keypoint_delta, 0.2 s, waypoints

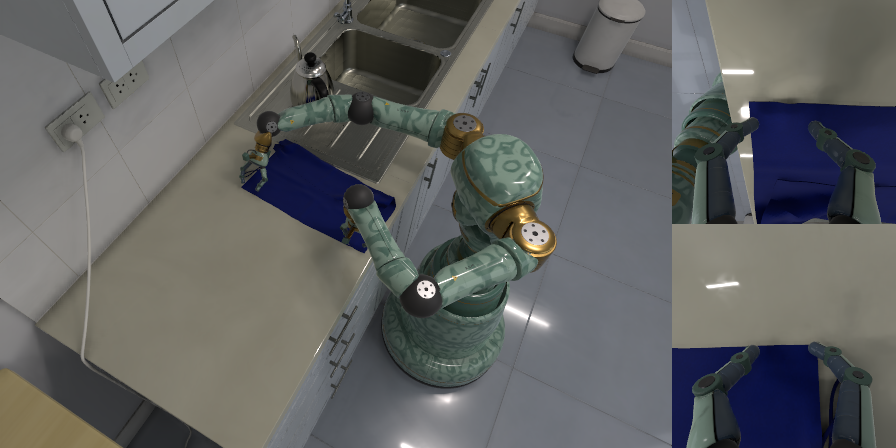R -237 992 781, -35 75 -57, -85 0 53, 38, tips 0 -25 96, 0 24 97. L 47 993 602, 0 100 0, -85 0 52, 38, tips 0 24 96, 0 -24 97. Camera 1869, 0 84 55, 100 0 0

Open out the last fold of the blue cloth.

R498516499503501499496501503t500501500i500501500 L499516496495500502505500500t500500500i500500500
